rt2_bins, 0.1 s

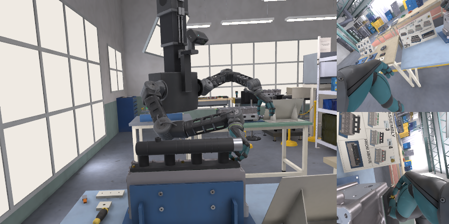R 667 -310 260, -12 -65 -75, 96 -26 7, 6, tips 17 31 107, 18 60 108, 7 45 65, -10 42 58. L 431 397 348, 0 -1 -100, -99 17 0, 80, tips 15 1 124, 23 -95 125, 6 -95 126, -10 -40 66. Base. Camera 1209 -1083 583, -76 63 -12, 64 76 -5

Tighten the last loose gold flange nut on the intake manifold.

0 128 126 128 129 129 144 240 128 128 128 128 128 128 128 128 129 128 128 129 128 128 128 128 128 128 42 128 128 128 128 128 128 128 128 128 128 128 128 128 128 128
